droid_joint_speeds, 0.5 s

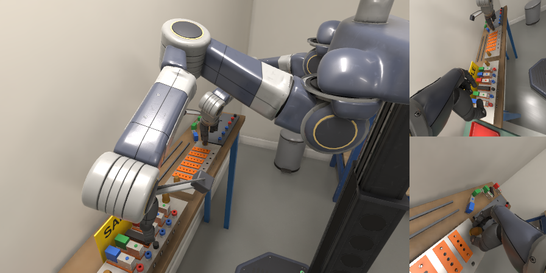R joints 21 72 -101 94 48 -110 141, 454 -135 43, 0 0 -100, 39 -92 0, 20, tips 15 27 124, 24 62 125, 6 63 125, -10 43 56, -22 42 51. L joints 5 107 105 97 -89 -107 -152, 369 397 177, 0 0 -100, -58 82 0, 18, tips 17 -23 106, 17 -70 107, 6 -44 74, -10 -40 66, -21 -39 60. Torso joints 674. Base. Camera 156 661 581, 30 -80 -52, -93 -36 2

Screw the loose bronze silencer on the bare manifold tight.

[0.64, 0.43, -0.54, 0.63, -0.51, 1.43, -1.40, 0.69, 0.000, -0.002, 0.000, 0.000, 0.009, 0.000, 0.000, 0.007, 0.000, 0.001, -0.004, 0.018, 0.000, -0.003, 0.009, 0.00, 0.00, 0.00, 0.00, 0.00, 0.00, 0.01, 0.81, 0.000, 0.000, 0.000, 0.000, 0.000, 0.000, 0.000, 0.000, 0.000, 0.000, 0.000, 0.000, 0.000, 0.000, 0.000, -0.003, 0.000, 0.000, 0.000]
